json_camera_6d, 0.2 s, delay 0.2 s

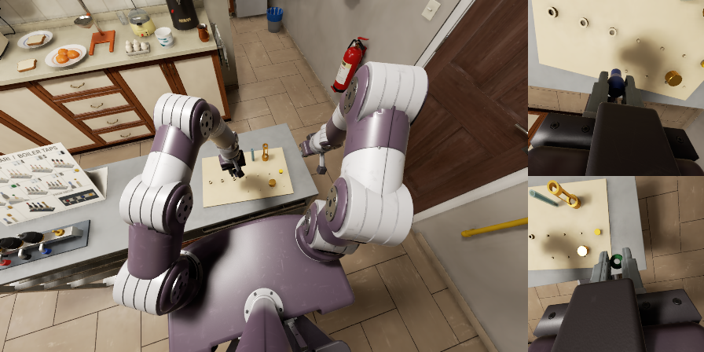R 169 -93 781, -11 9 99, 96 -24 13, 19. L -123 -17 851, 0 46 89, 96 -24 12, 24. Base. Camera 1716, 0 -46 -89
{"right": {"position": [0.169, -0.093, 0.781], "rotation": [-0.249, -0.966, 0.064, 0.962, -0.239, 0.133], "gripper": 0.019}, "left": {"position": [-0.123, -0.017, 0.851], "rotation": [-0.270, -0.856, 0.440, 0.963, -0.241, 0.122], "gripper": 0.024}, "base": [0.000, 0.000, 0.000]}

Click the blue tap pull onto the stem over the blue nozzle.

{"right": {"position": [0.169, -0.093, 0.781], "rotation": [-0.249, -0.966, 0.063, 0.962, -0.240, 0.132], "gripper": 0.016}, "left": {"position": [-0.153, -0.006, 0.779], "rotation": [-0.271, -0.852, 0.448, 0.963, -0.239, 0.128], "gripper": 0.017}, "base": [0.000, 0.000, 0.000]}
